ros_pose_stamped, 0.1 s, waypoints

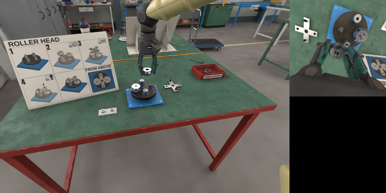R 721 -109 945, 1 0 -100, -7 100 0, 49. Camera 135 -13 1264, 76 -11 -64, -14 -99 0
pose: {position: {x: 0.7210, y: -0.1086, z: 0.9452}, orientation: {x: -0.035, y: 0.999, z: 0.002, w: 0.004}}
gripper: {position: 0.0487}

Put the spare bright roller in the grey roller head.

pose: {position: {x: 0.6783, y: -0.1188, z: 0.9410}, orientation: {x: -0.039, y: 0.999, z: -0.002, w: 0.001}}
gripper: {position: 0.0389}
